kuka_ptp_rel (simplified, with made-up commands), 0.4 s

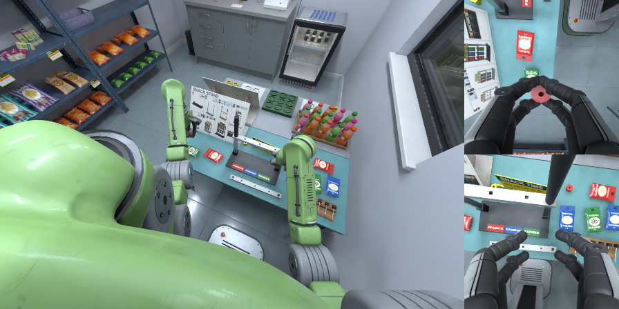R joints -23 -29 73 70 31 -115 142, 497 -52 287, 36 2 -93, 13 -99 3, 42, tips 18 -29 147, 18 29 147, -18 29 147, -18 -29 147. L joints 31 -6 64 59 69 -159 39, 455 420 301, 0 1 -100, -100 0 0, 0, tips 19 1 146, 18 -6 146, -18 -7 145, -18 8 147. Torso joints 836. Base. Camera 95 28 917, 47 21 -86, 40 -92 0

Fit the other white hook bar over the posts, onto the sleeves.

R: PTP_REL {A1 0.24, A2 -0.01, A3 -2.25, A4 -0.58, A5 4.19, A6 0.62, A7 -13.22}
L: PTP_REL {A1 0.03, A2 -0.11, A3 0.09, A4 0.04, A5 0.04, A6 -0.03, A7 0.00}
